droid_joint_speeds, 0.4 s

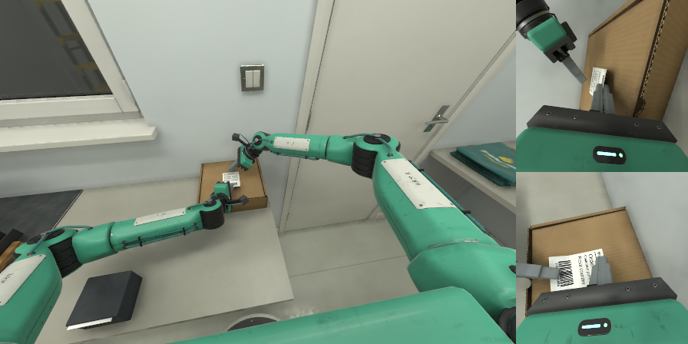R joints 84 21 -101 68 -57 40 -58, 735 22 118, 13 69 -71, 99 -9 10, 0. L joints 58 32 -88 111 -8 -63 0, 638 28 102, 88 -27 -39, -41 0 -91, 0. Torso joints 631. Base. Camera 138 -12 647, 72 -11 -69, -15 -99 0

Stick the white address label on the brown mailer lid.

[-0.02, -0.01, 0.00, -0.02, 0.00, -0.01, -0.01, 0.97, 0.00, -0.01, 0.00, 0.00, 0.00, 0.00, 0.00, 0.99, 0.000, 0.000, 0.000, 0.000]
